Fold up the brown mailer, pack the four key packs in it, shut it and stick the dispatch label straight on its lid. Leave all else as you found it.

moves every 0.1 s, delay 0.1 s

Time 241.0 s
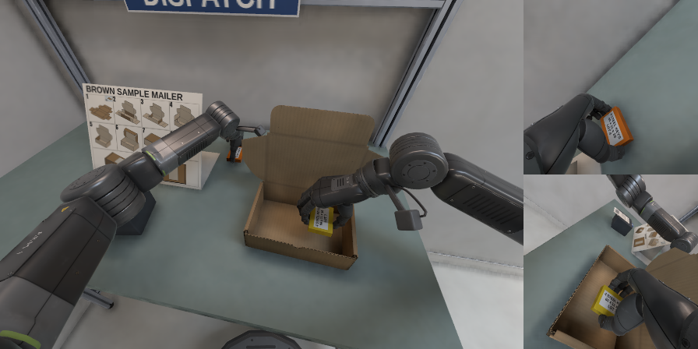C546 R534606314500600500403500524047t515517624i521579625m504579626r488579622l473575609e624576274 L476621395488599502485500401068t514491625i520407628m504410625r488410621l472408608e430575307 E499542

R499531499
R500522499
R499513499
R499507499t500517497i500491499m500494499r500497499
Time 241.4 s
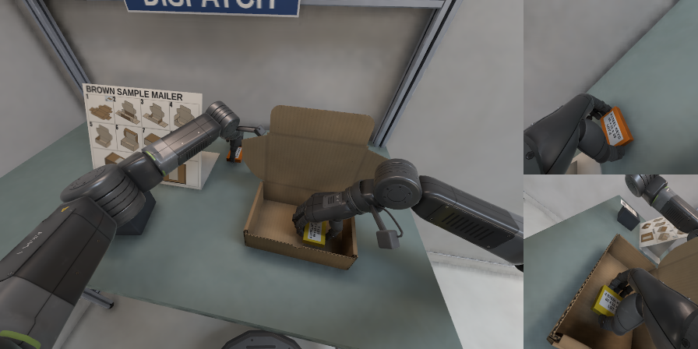C546 R533620314500600500403500523047t515517624i521579625m505579626r488579622l473575609e623582272 L476621395488599502485500401068t514492625i520407628m504410625r488410621l472408608e430576307 E499542

R499502499t500506500i500497500m500498500r500499500 Lt500477497i500502500r501504500
Rt500499500i500501500m500501500r500501500l500501500
Rt500499500r500502500l500502500
Rt500499500i500502500m500502500r500502500l500503500
Rt500498500i500502500m500503500r500503500l500503500 Lt501478497r500504501
Rt500493500i500506500m500505500r500505500l500507500
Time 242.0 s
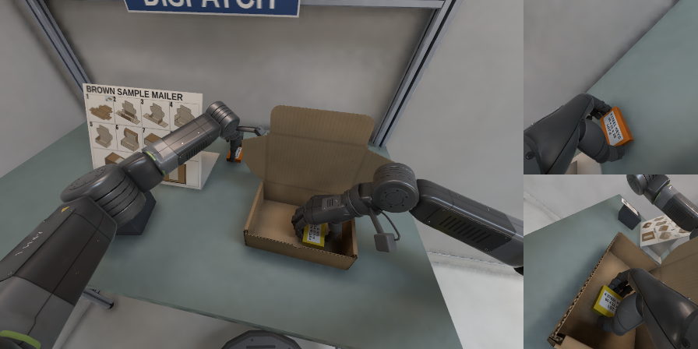C546 R533620314500600500403500523051t515515625i521581625m504581626r488581622l473578609e623582272 L476621395488599502485500401068t514491624i520407628m504410625r488410621l472408608e430576307 E499542

Rl500509500
Ri500502500l500507500
hold
Rl500501500
hold
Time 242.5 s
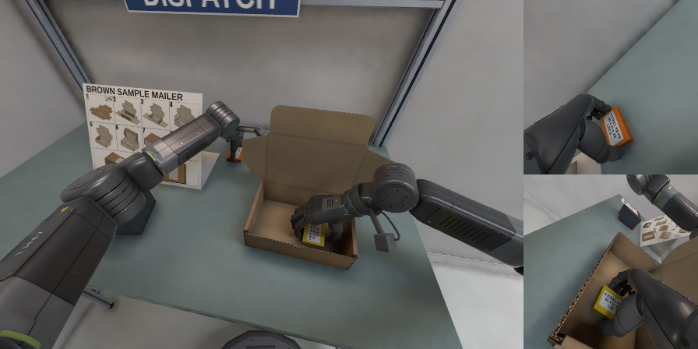C546 R533620314500600500403500523062t515508625i521586625m504586626r488585622l473588609e623582272 L476621395488599502485500401068t514491624i520407628m504410625r488410622l472408608e430576307 E499542

R499498499
R499495499
R499490499 L500498499
R499483499 L499495499
R499476499t500497500i500503500m500503500r500504500l500502500 L499490499t502478498r500503500
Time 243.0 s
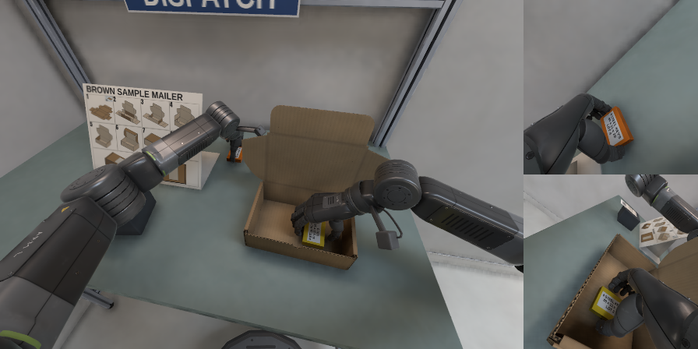C546 R533618314500600500403500523063t515508625i521586625m504586626r488585622l473588609e623581272 L476620395488599502485500401068t515491624i520407628m504410625r488410622l472408608e430576307 E499542

R499467499t500493500i500507500m500507500r500507500l500505498 L499481499
R501461498l500505498 L500474499501500501500
R509457493 L501464500505501503500
R518459488e512477490 L504458503510502506500t499477497
